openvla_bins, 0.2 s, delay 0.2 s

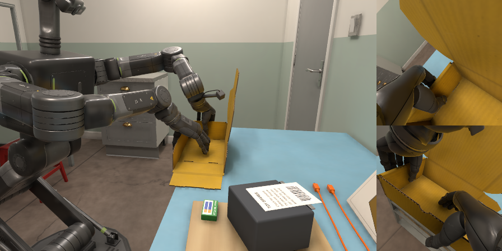R 4 75 910, -2 83 56, 100 -1 5, 84, tips 15 -3 124, 21 96 125, 4 97 125, -12 98 121, -28 98 106. L 78 26 1043, 1 96 28, -49 25 -83, 4, tips 17 -33 124, 19 -53 126, 4 -49 124, -13 -47 122, -28 -49 109. Base. Camera 356, 0 -96 -29

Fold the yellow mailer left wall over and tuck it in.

128 128 128 128 128 128 221 128 128 128 128 128 128 128 128 128 128 128 128 128 128 128 127 130 129 128 128 128 1 128 130 128 128 128 128 128 128 128 128 128 128 128 128 128 128 128 128
